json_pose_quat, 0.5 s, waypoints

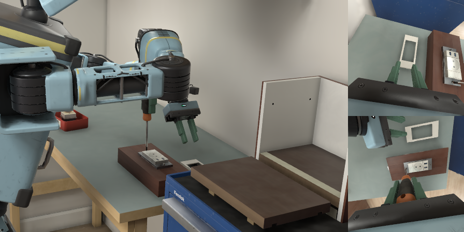R 411 59 203, 0 0 -100, 25 -97 0, 33. L 560 77 85, 12 -63 -77, -98 -18 0, 30. Base. Camera -88 -1563 728, 32 90 -31, 95 -32 5
{"right": {"position": [0.411, 0.059, 0.203], "rotation": [0.000, 0.992, 0.126, -0.001], "gripper": 0.033}, "left": {"position": [0.560, 0.077, 0.085], "rotation": [0.218, 0.721, -0.603, 0.262], "gripper": 0.030}, "base": [0.000, 0.000, 0.000]}

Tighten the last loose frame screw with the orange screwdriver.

{"right": {"position": [0.410, 0.057, 0.198], "rotation": [-0.002, 0.914, -0.406, -0.002], "gripper": 0.000}, "left": {"position": [0.561, 0.077, 0.086]}}
